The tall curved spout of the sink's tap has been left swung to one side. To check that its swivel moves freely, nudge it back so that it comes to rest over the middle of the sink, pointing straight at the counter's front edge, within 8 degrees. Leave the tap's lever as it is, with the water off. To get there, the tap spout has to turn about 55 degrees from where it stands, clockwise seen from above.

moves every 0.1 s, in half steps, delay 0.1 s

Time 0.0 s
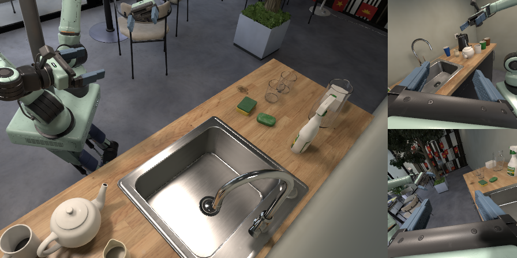C549 R435625421567516572570519431094e342618432 L459636501503512401409542502094e384617552

hold
R505502494498502501500
R513506483497504502500
R529514464494508505500
R547524442490514507500
R566530420485520511500
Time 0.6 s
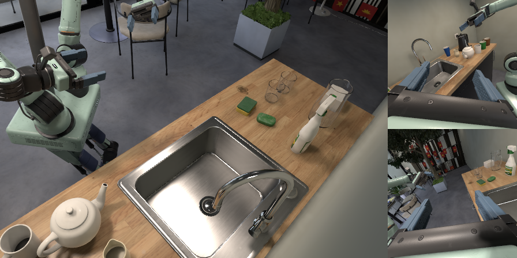C549 R437626419568518571568518429094e344617431 L459636501504512401409542502094e384617552

R578536404481524511487
R584538395479526512500
R588538389478528511481
R588538387478528511500
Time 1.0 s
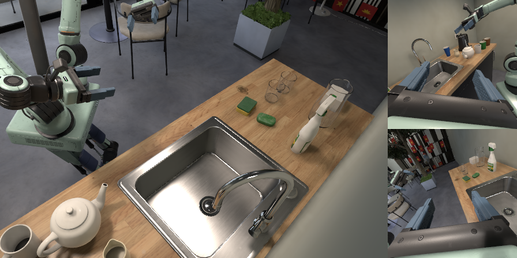C549 R448631405575528560559515420081e354614425 L459636501504512401409542502094e384617552

R588536387477530509477
R588536387477530509500
R588534387477530506479
R587534385477532506500
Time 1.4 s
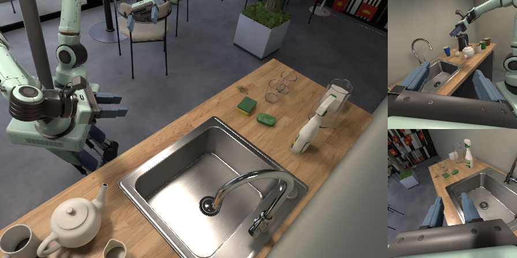C549 R463637387581539544544507411040e366613418 L459636501504512401409542502094e384617552

R587532385476532505488
R587530385476534505500
R590530385476534505495
R591530387476534505500
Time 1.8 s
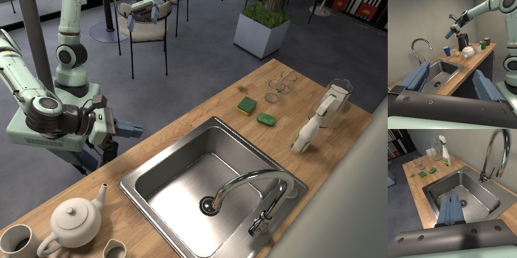C549 R478643369585547524528497404003e377615410 L459636501504512401409542502094e384617552

R591530387477534502500
R589530388477536502500
R591530390476536500500
R593532393477538499500
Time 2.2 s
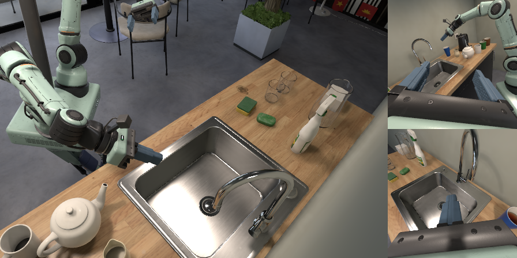C549 R492648350586551501510484402000e389619403 L459636501504512401409542502094e384617552

R594532395477538499500
R590534400480538500500
R586532408480536500500
R573526427484530499500
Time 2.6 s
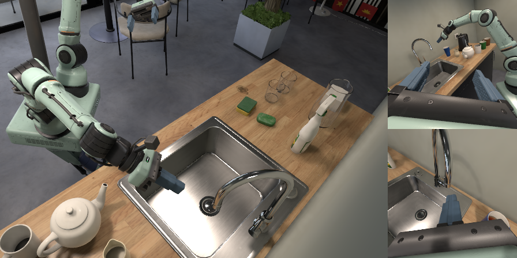C549 R508654333584550477490472404000e402626396 L459636501504512401409542502094e384617552

R555518450486522498500
R533510471492514499500
hold
R505502494499504498500
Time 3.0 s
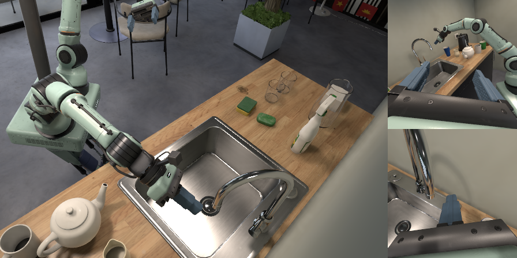C549 R518658323579547462477465409000e414634393 L459636501504512401409542502094e384617552

hold
R501500502
hold
R503500500
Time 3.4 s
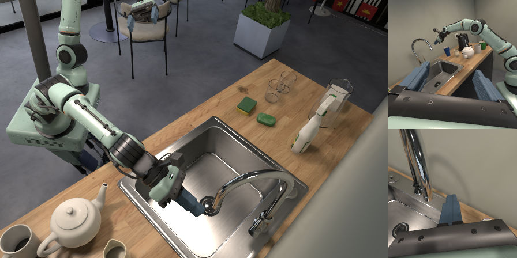C549 R519658322579547460475465410000e415635393 L459636501504512401409542502094e384617552

R509504496
R520512490
R539520486
R555528487
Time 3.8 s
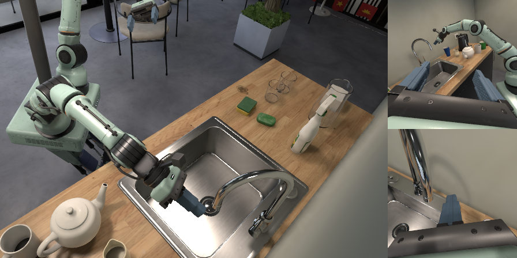C549 R520659322579546460475465410000e416636393 L459636501504512401409542502094e384617552

R562528497
R555524512
R537514527
R518508539
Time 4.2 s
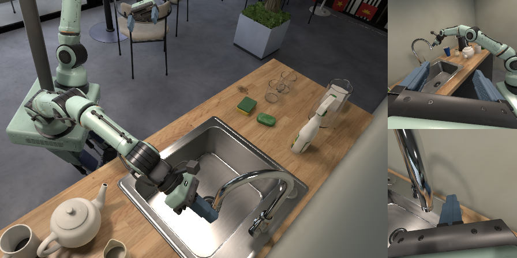C549 R529663321579547460476465410000e425645391 L459636501504512401409542502094e384617552

R504502546500498503500
R498500556501498504500
R501502569503496508500
R506502580505496506500
